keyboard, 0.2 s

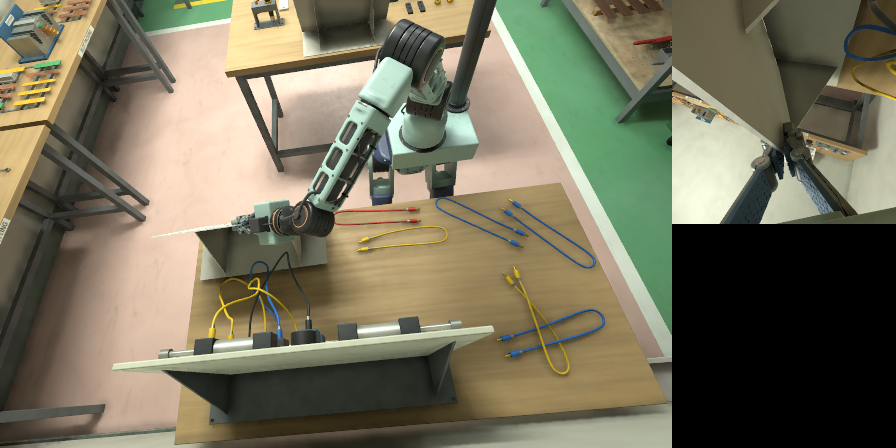R -329 707 370, -79 55 27, 8 53 -84, 2. Base. Camera 967, -10 89 45, 99 11 0

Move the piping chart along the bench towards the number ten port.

> a1 f10 s1 x2
